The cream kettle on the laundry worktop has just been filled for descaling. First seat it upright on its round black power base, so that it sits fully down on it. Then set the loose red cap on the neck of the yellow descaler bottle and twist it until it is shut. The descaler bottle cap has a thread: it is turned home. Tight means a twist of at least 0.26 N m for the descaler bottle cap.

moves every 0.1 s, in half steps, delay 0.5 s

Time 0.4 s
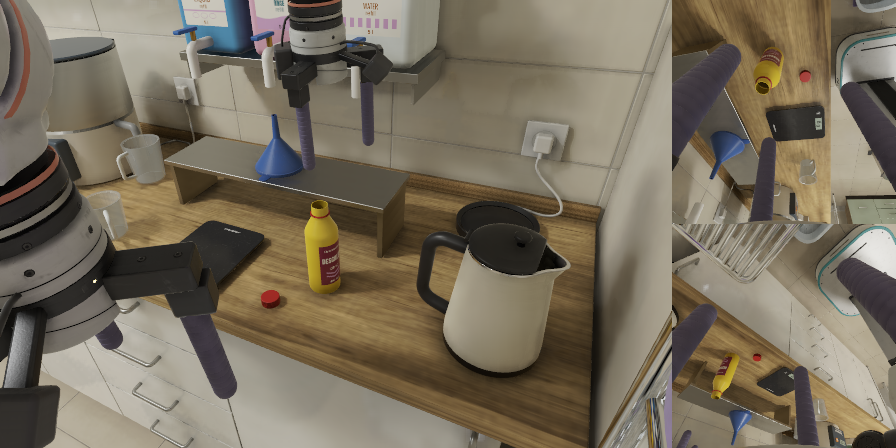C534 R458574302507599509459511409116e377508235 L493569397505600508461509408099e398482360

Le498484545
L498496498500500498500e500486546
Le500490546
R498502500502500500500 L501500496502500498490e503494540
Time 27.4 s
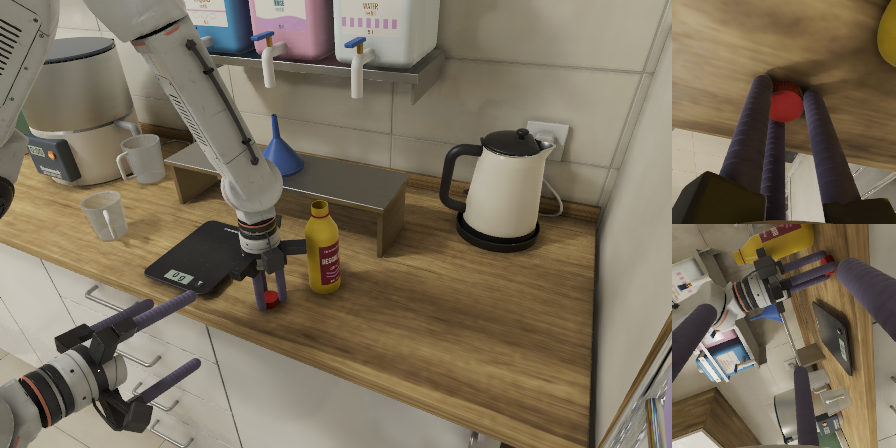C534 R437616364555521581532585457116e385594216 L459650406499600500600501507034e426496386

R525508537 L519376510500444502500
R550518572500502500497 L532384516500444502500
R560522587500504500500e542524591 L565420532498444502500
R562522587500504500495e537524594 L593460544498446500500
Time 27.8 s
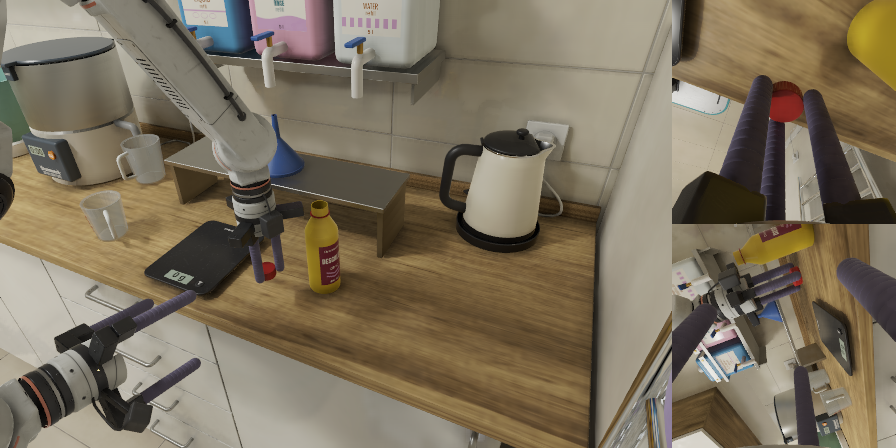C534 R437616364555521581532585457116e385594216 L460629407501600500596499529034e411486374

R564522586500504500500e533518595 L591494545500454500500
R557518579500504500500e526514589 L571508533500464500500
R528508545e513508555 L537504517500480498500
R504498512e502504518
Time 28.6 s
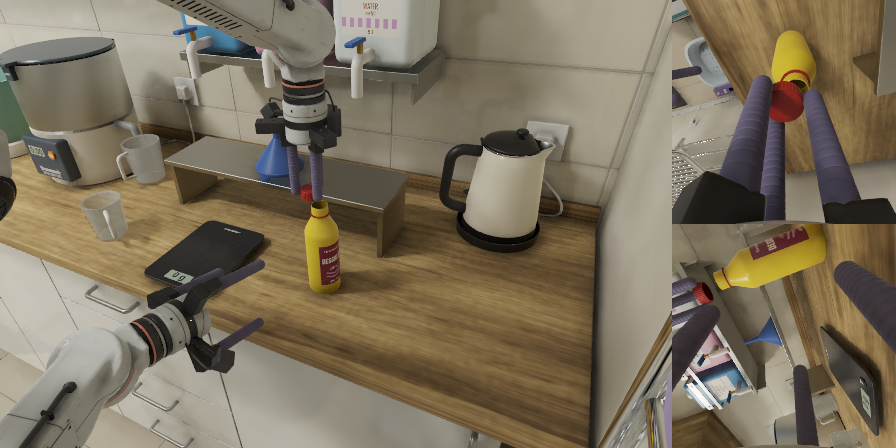C534 R458624391557521579530585456111e398600245 L484598418499600499548501588034e415490362

L502528500502500500500
L498524498
R496496497 L496518497
L496516499
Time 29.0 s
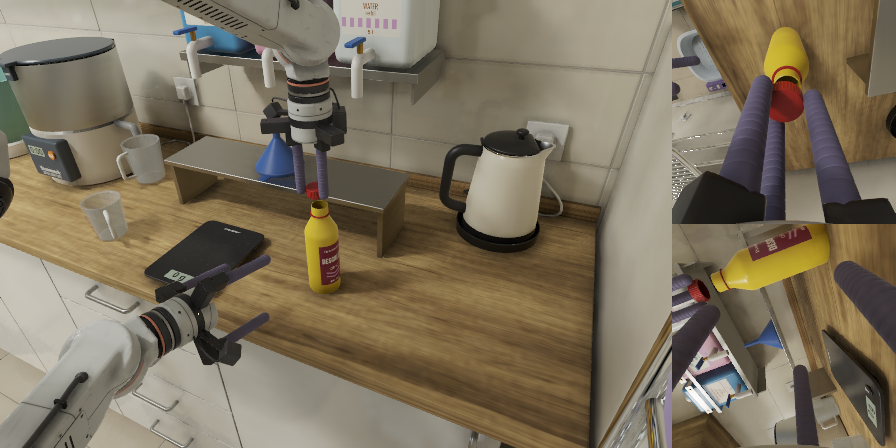C534 R458624392558520579530585456111e398600247 L484597418500600500545500589034e416490362

L498518500
hold
L498506498
L498506498
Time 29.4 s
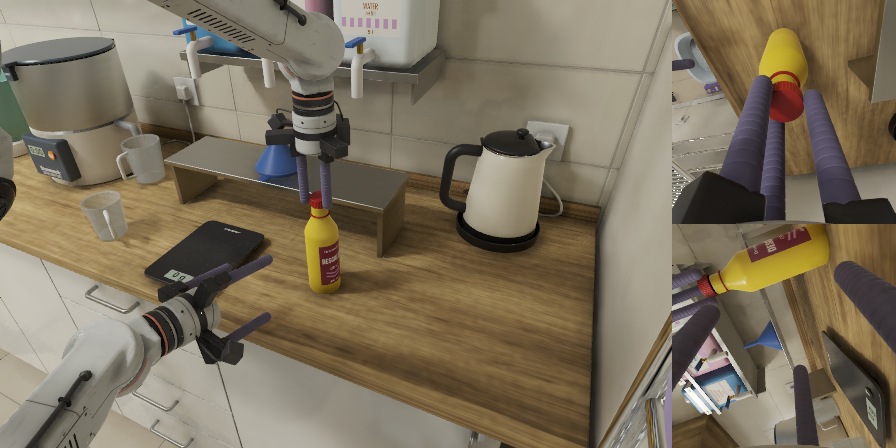C534 R458624393558521579530585456111e398600247 L485603418500600500545500589034e418492362

hold
L498506498500506500500
L498506498500540500500
L498506498500574500500
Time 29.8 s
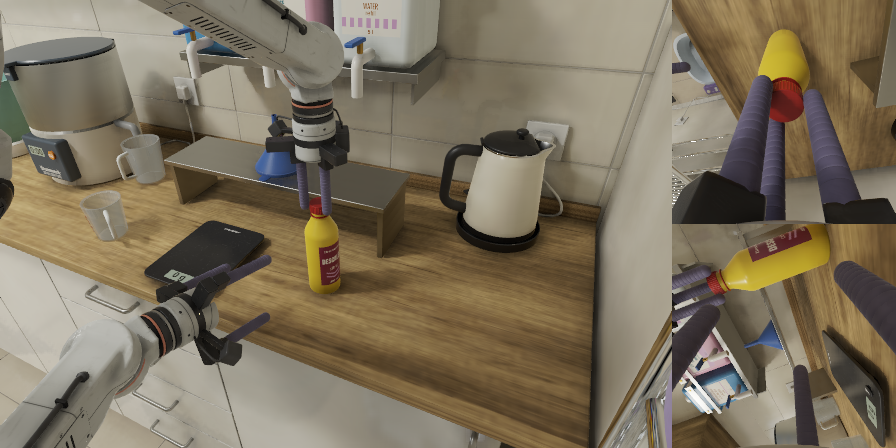C534 R458624392558521579530585456111e398600247 L485605418500600500546500589034e420492363

L496506501500590500500
L496506499500594500500
L498506498500596500500
L498504498500600500500
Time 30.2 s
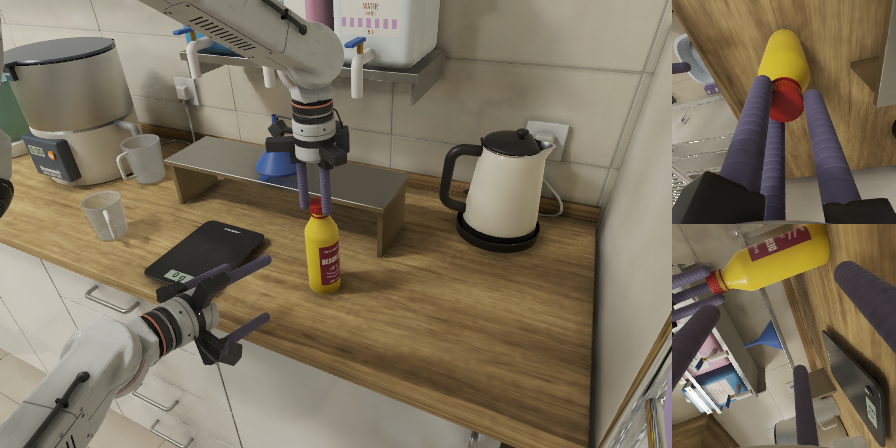C534 R458624392558521579530585456111e398600247 L485605418500600500547500588034e420492363

L498504498500602500500
L496504499500604500500
L496504499500586500500
L496504499500544500500
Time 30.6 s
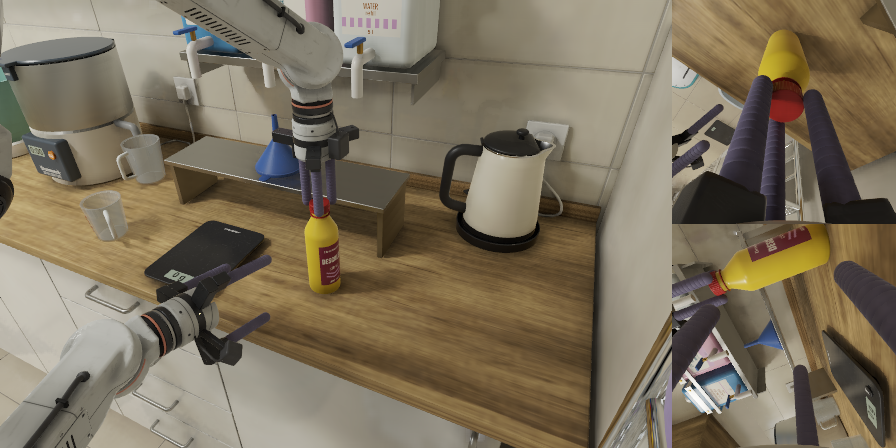C534 R458624392558521579530585456111e398600247 L485606418500600500590500543034e416489372

hold
hold
hold
L487486490e494494483
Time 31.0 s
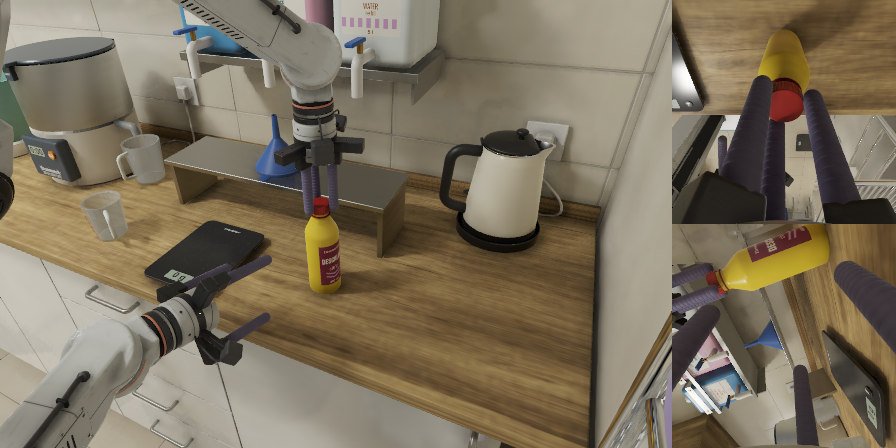C534 R458624392558521579530585456111e398600247 L485606418500600500595500467034e411486384

R501500504 L475470477e482488458
R513502519 L460470459e477484432
R525506537500500500500 L446482443e477488416
R530510546 L441490437e477494404
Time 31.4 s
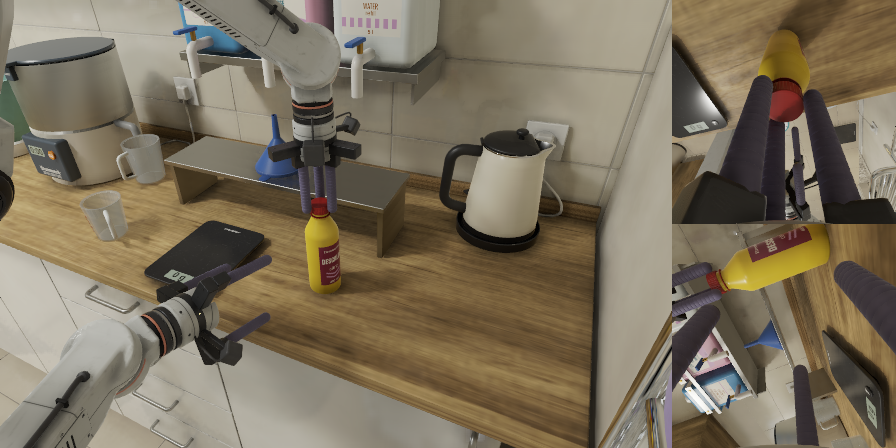C534 R458624392558521579530585456111e398600247 L485606418500600500587500450034e410486388

R533512548 L446494443e475498415
R533512548 L465496464
R530510546
R518506530
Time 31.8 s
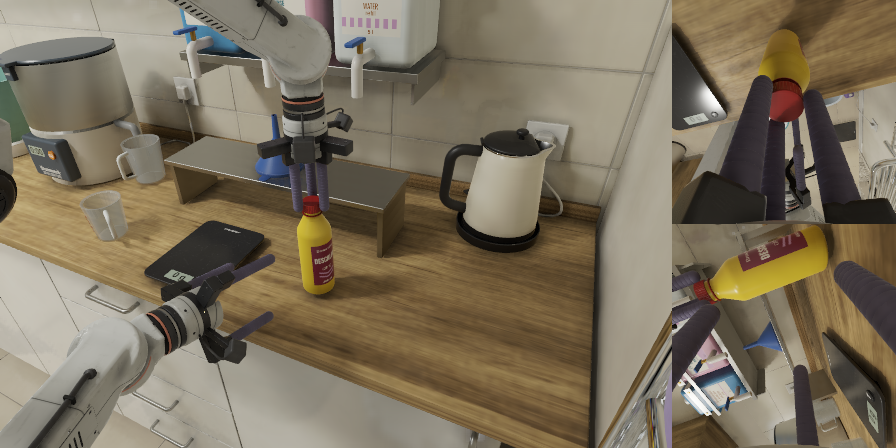C534 R460625395558521579530585456111e399601249 L481602413500600500587500450034e405483379

hold
hold
L495494495
hold
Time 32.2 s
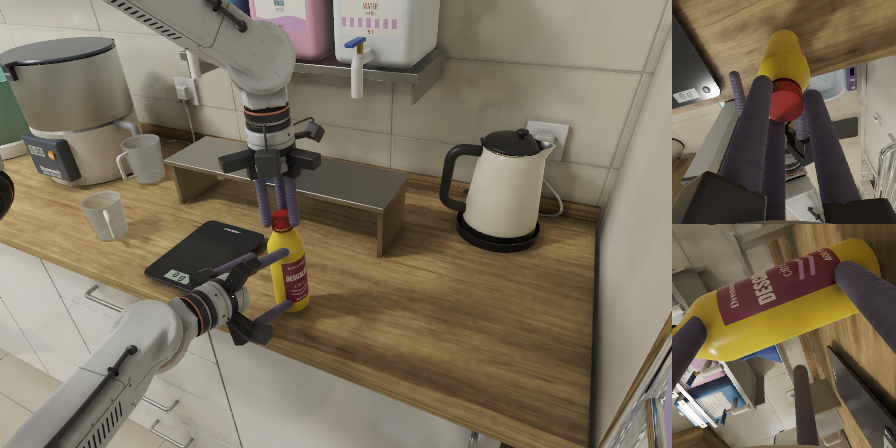C534 R468627405557521579530585456111e400601263 L470601402500600501587500450034e399481362

hold
hold
R496498501
hold
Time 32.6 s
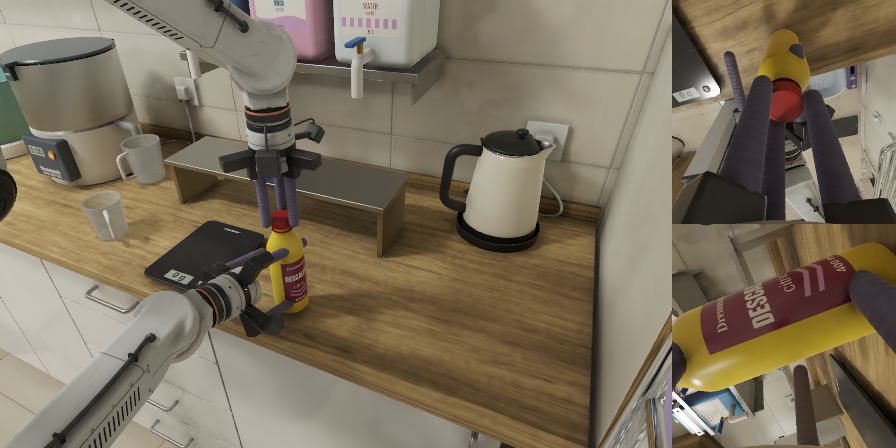C534 R471629409558521579530585456111e400601267 L470602402500600500587500450034e399481362

hold
hold
hold
R500496498500500500460
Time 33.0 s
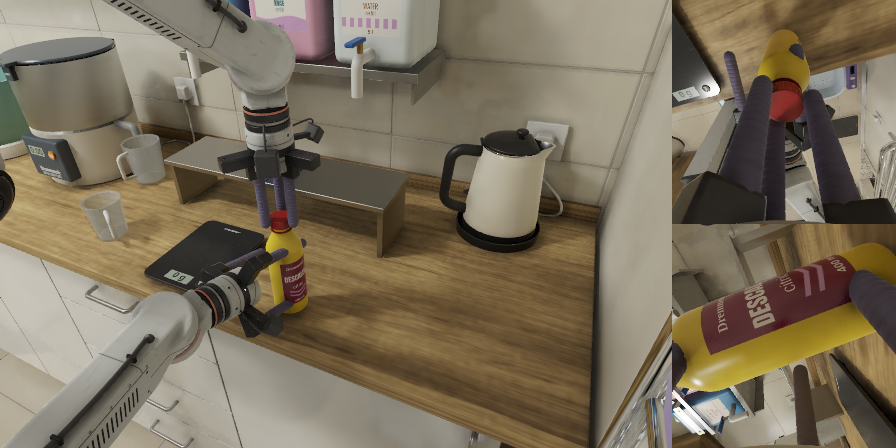C534 R471628409558521579530585456111e400601267 L470602402500600500587500450034e399481362

R499496496500500500460
R499498496500500500460
R498498498500500500460
R496496501500500500490
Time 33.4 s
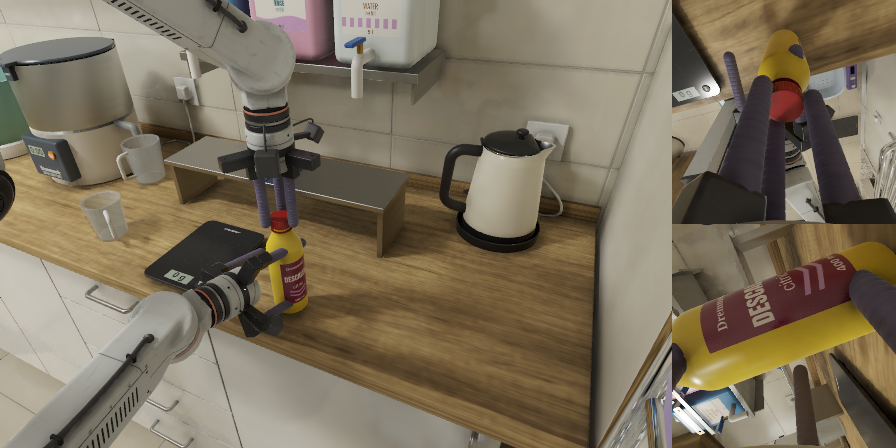C534 R470628409558521579530585456111e400601267 L470602402500600500587500450034e399481362

R496498501500500500490
R496498501500500500490
hold
hold
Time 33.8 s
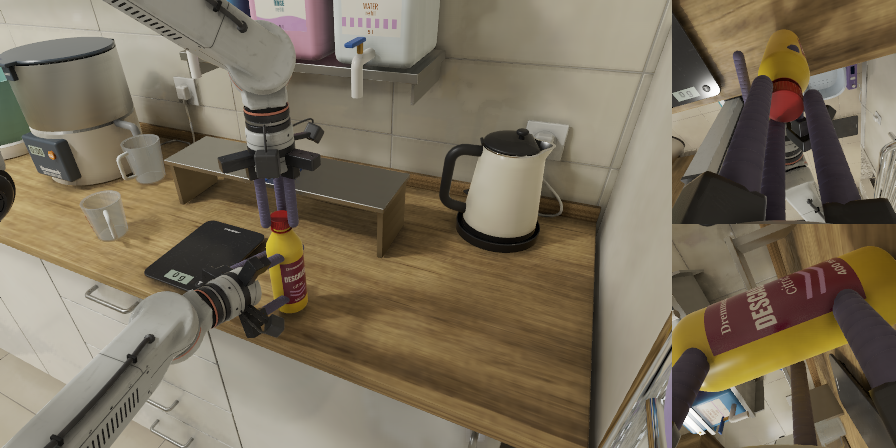C534 R471628408558521579530585456086e401601267 L470602402500600500587500450034e399481362

hold
hold
L498494498500546498500
L498494498500592500500
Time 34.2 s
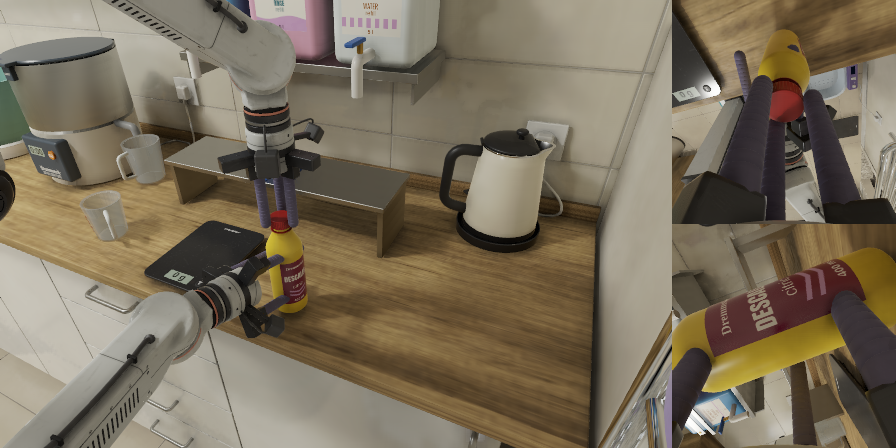C534 R471628409558521579529585456085e401601267 L470602402500600500587501450034e399482362

R496498501 L496496501498604500500
L498496498498602498500
L498494498500594498500e488496564
L497494496500584500500e496500535
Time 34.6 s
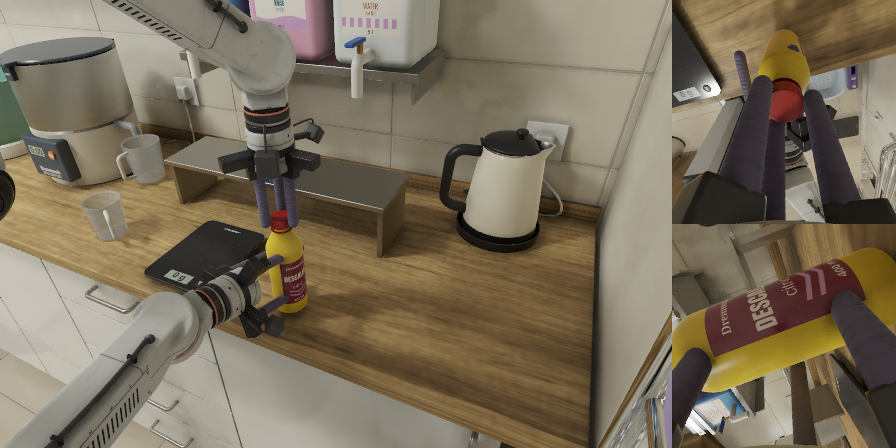C534 R471628409558521579529585456085e400601267 L470602402500600501587501450034e399482362

L497494496498578500500e504502514
L497494496498578500500e504502503
L498494498500578498500e504502503
L496494499500578498500e504502503
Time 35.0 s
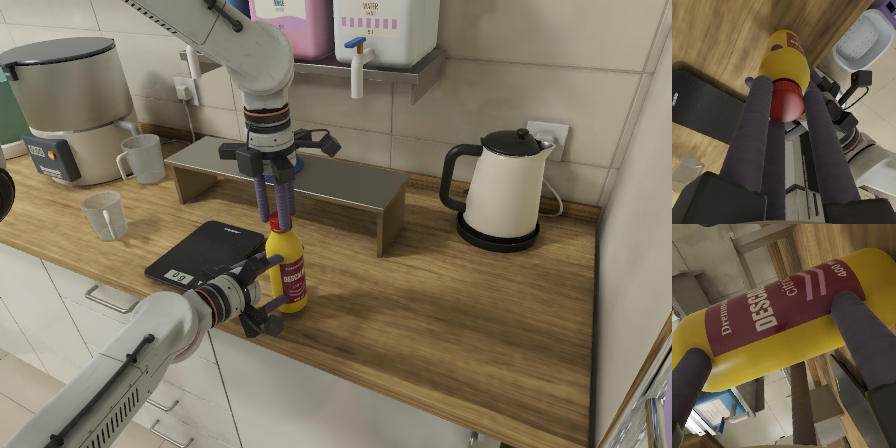C534 R471628409558521579530585456085e400601267 L470602402500600501529501404034e395479377

L496494499500578500500e506502503
L496494499500578500500e506502503
L498494498500578500500e506502503
L498494498500578500500e506502501
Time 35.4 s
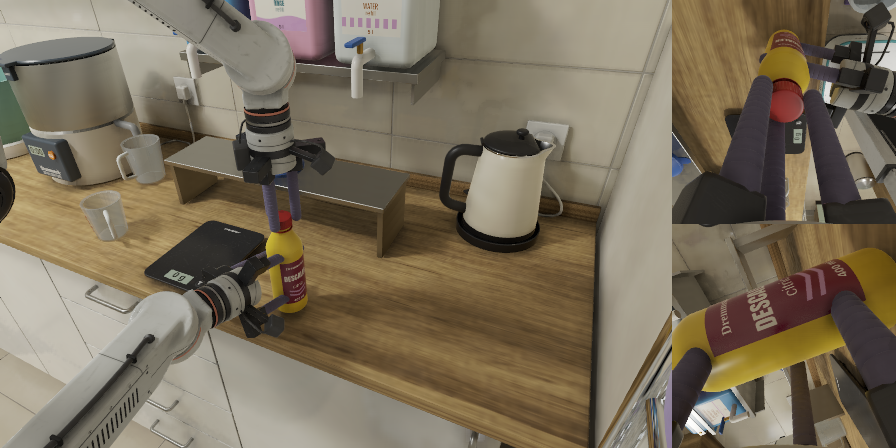C534 R471628408558521579529585456085e401601267 L470602402499600500467500406034e394479381

L498494498498578500500e506502501
L498494498500578498500e504502501
L496494499500578498500e504502501
L496494499500578500500e504502501
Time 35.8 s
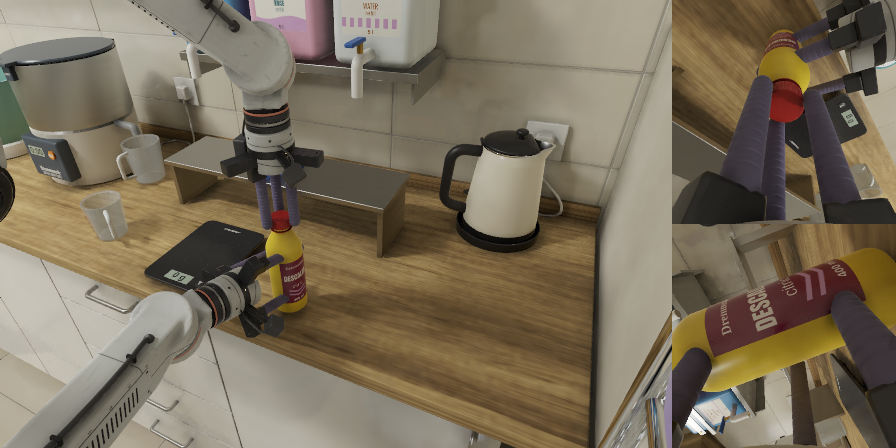C534 R471628409558521579529585456085e400601267 L470602402500600501419500441034e394478381

L498492498500578500500e506502501
L498494498500578500500e504502503
L498494498500554500500e504502503
L496494499
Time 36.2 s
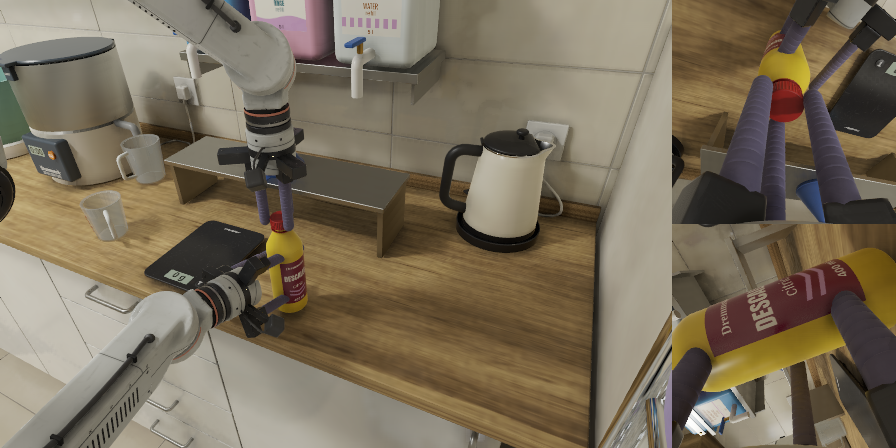C534 R471628409558521579529585456085e400601267 L470602402500600501400500498034e394478381

L494492499500512500500
L496494499
R494500501498492500531
hold
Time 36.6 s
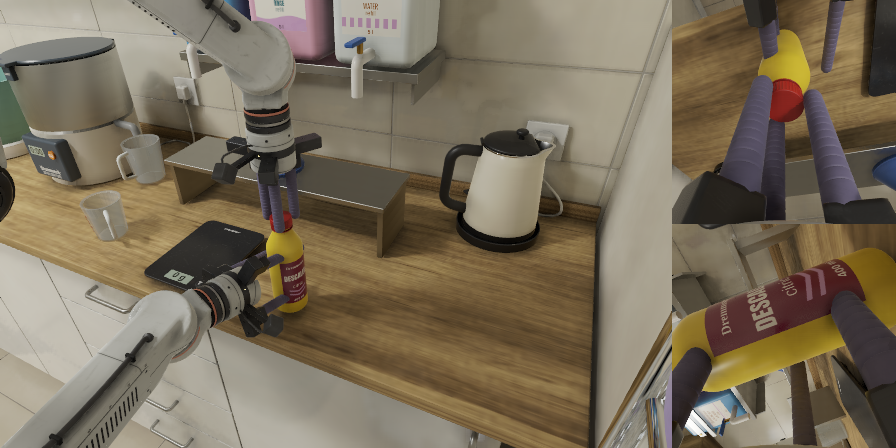C534 R471628408559521578529585456085e400602267 L470602402500600501415499553034e394478381

hold
hold
hold
hold
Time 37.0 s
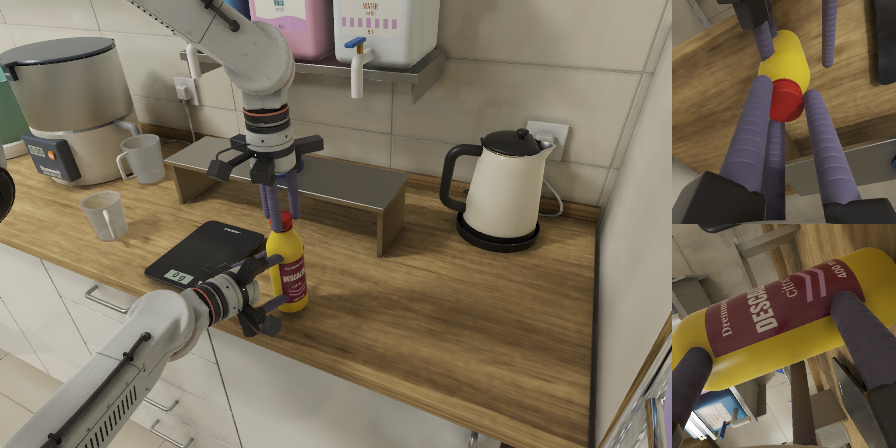C534 R471628408560520577528585455085e400602267 L470602402500600500419500559034e394478381

hold
hold
hold
hold
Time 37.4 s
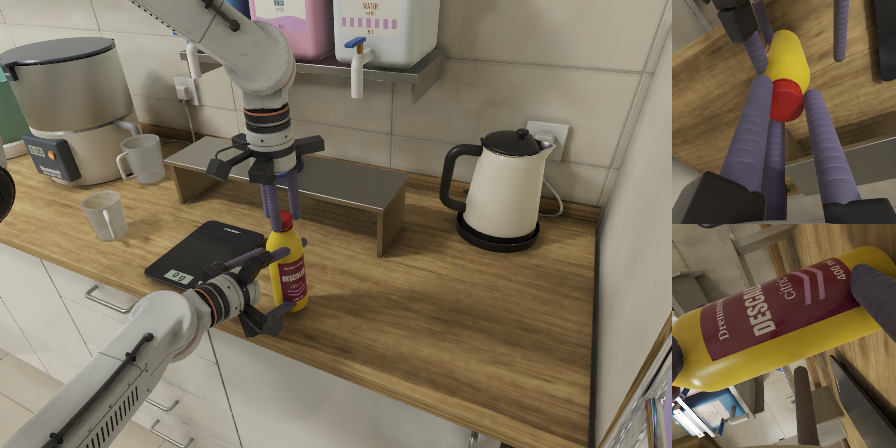C534 R471628409558521578529585455116e401601267 L470602402500600500422500562034e393478381

R471488463e497504458
R446478428e493500416 L500496502
R441468417e492490408 L514494516e529508488
R444460425 L531496536e553516477
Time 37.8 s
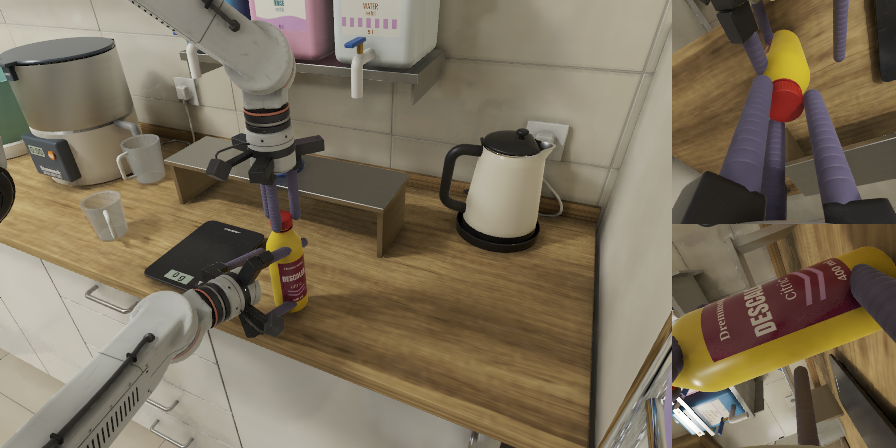C534 R471628409558521579529585456116e401601267 L470602402500600500421500562034e393478381

R448454430 L550500558e568524495
R452450440 L561504569e568530523
R469466464 L548510556e552528529
L525514533
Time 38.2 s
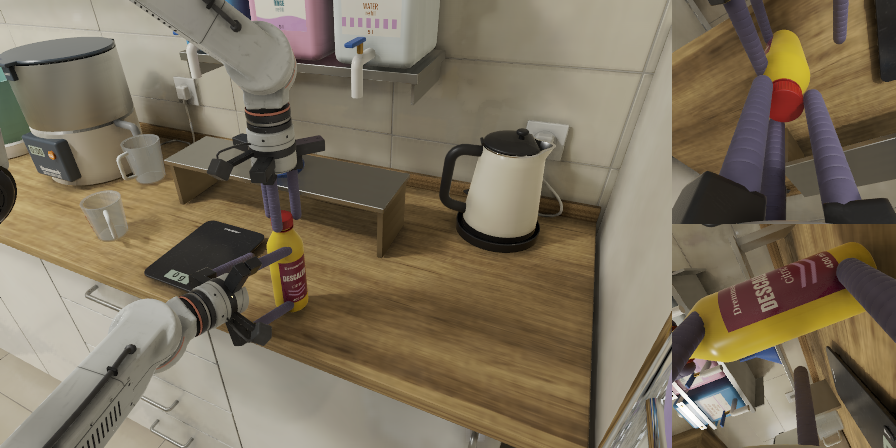C534 R465626401558521579529585455116e400601257 L471602402500600500421500562034e394479382

R494496499 L508514513
L498512500
hold
hold
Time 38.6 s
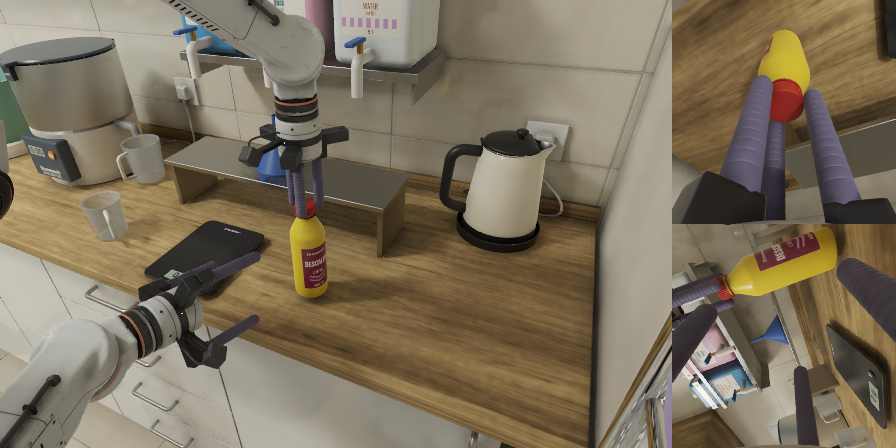C534 R454617385558521579529585456116e398594239 L481602413499600500421499562034e406483382

L498502498
hold
hold
hold
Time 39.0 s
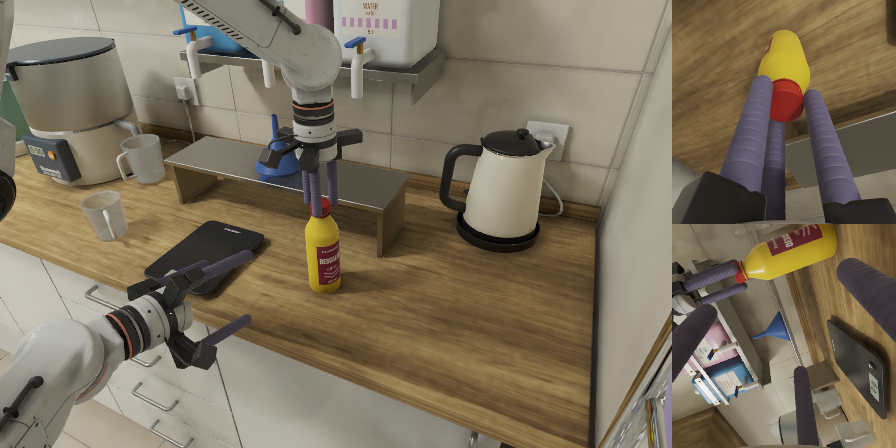C534 R453615384558521579529585455116e397593237 L485606418500600500421500562034e411486385

L496504499500500500526
hold
hold
L498498498
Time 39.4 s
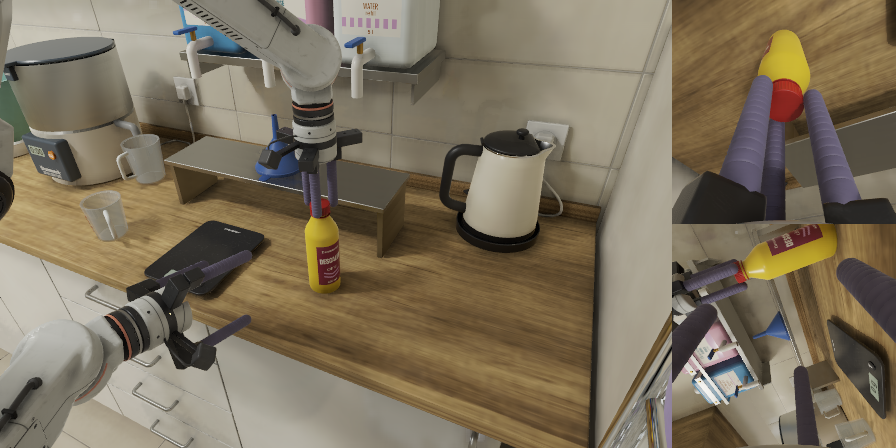C534 R453615384558521579529585456116e397593238 L485606418500600501421499562034e411486385

hold
hold
hold
hold
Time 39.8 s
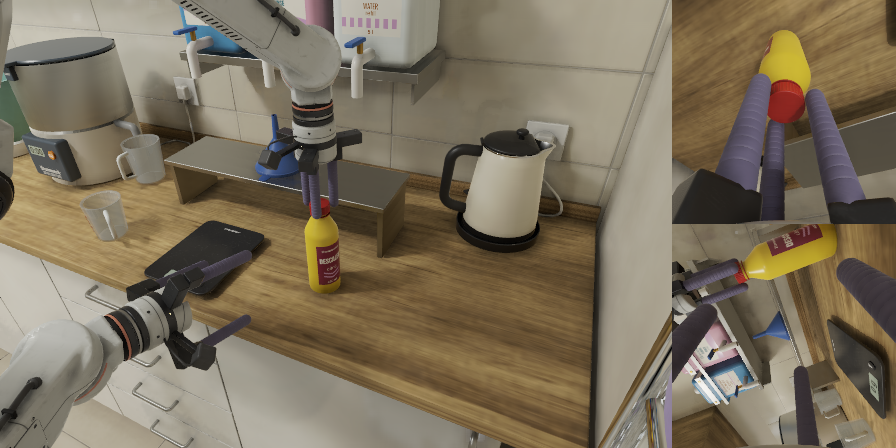C534 R453615384558521579529585456116e397593238 L485607418500600501421499562048e411486385

L498454500
L498410500e468482484
L494394499e474484457
L496404497e490492441
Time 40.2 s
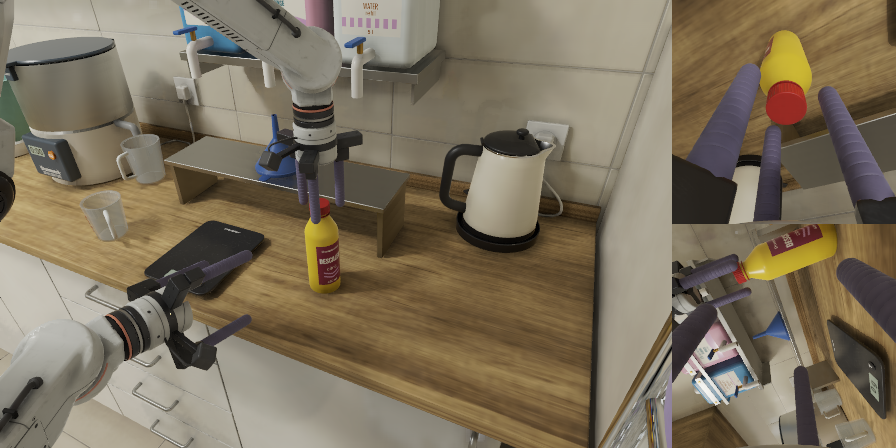C534 R453615384558521579529585456116e397593238 L485607418500600500421499562060e411486385

L499442496e503500461
L500482498e507504489
Le508504499
hold
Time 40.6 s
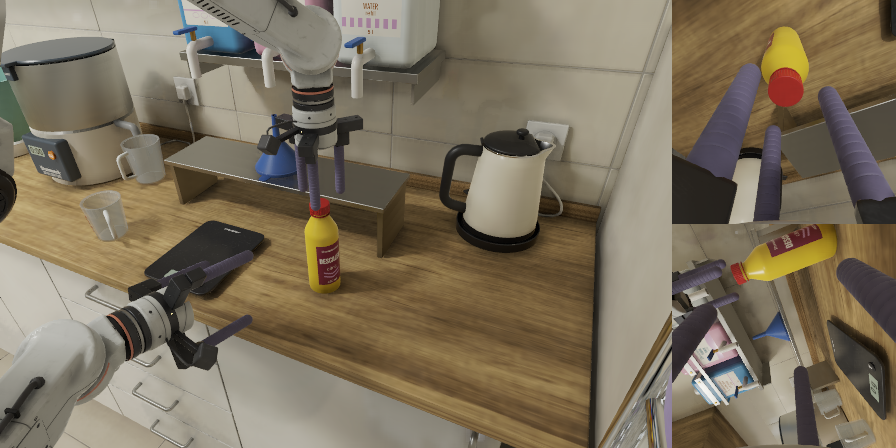C534 R453616384558521579529585456116e397593238 L486597418500600501421500562060e407484383

hold
hold
hold
hold
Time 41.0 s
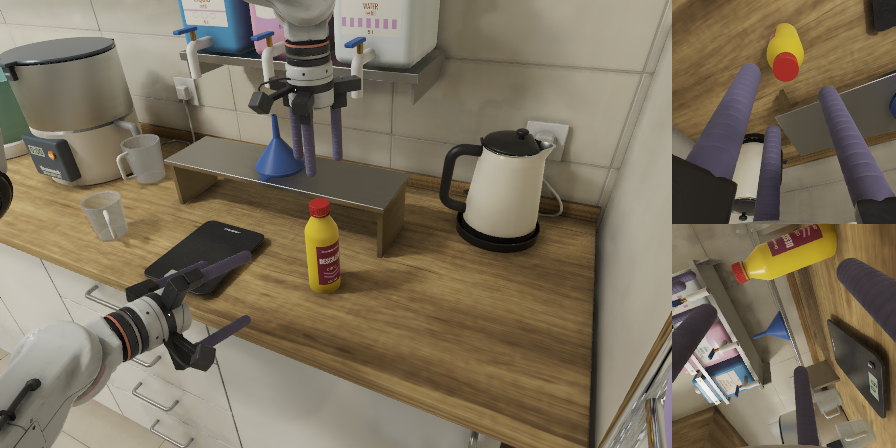C534 R453615383558521579529585456116e397593238 L485584418500600501421500562060e404482375

hold
hold
hold
hold
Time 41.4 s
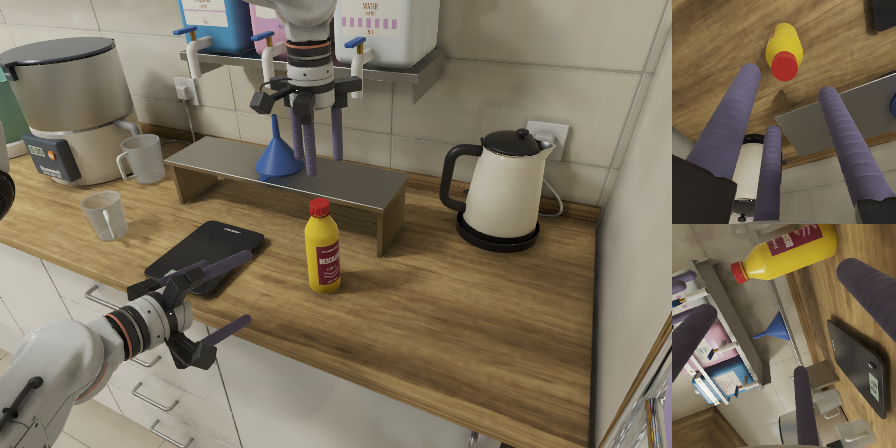C534 R453615384558521579529585456116e397593238 L485584418500600500421500562060e404482375

hold
hold
hold
hold
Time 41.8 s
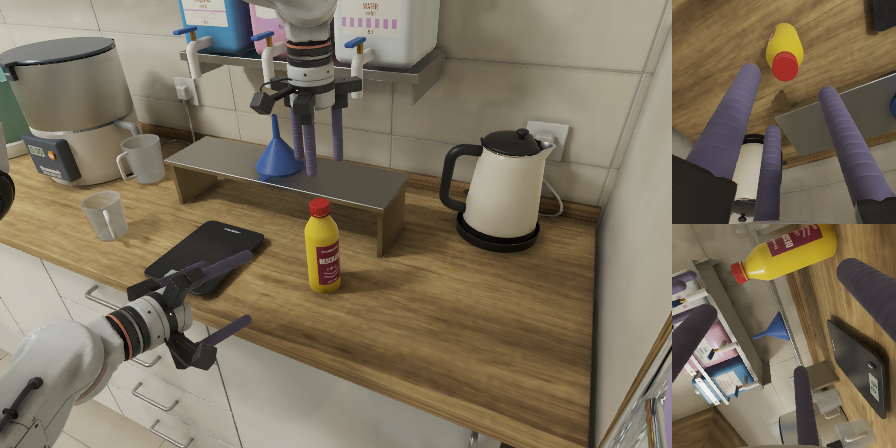C534 R453615384558521579529585456116e397593238 L485584418500600500421499562060e405482375

hold
hold
hold
hold
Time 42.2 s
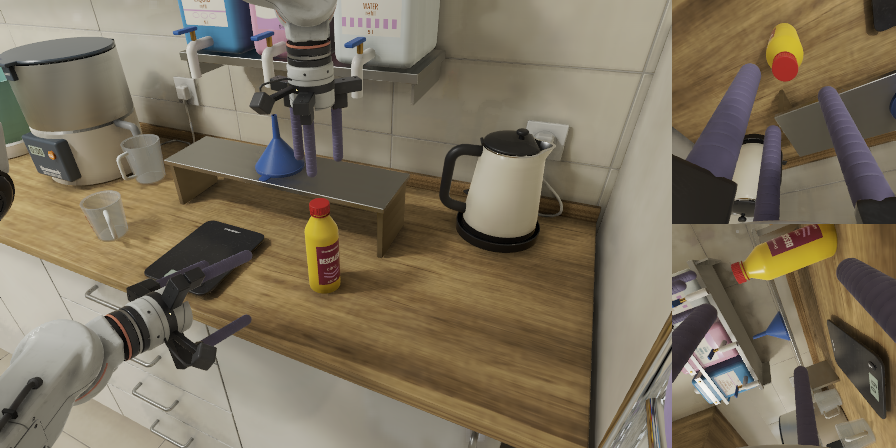C534 R453615384558521579529585456116e397593238 L485584418500600500421499562060e405482375

hold
hold
hold
hold
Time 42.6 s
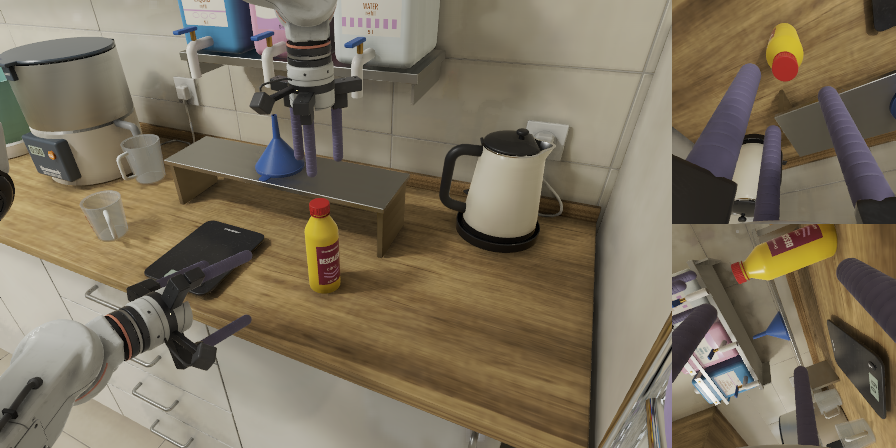C534 R453615384558521579529585456116e397593238 L485584418500600500421499562060e405482375

done
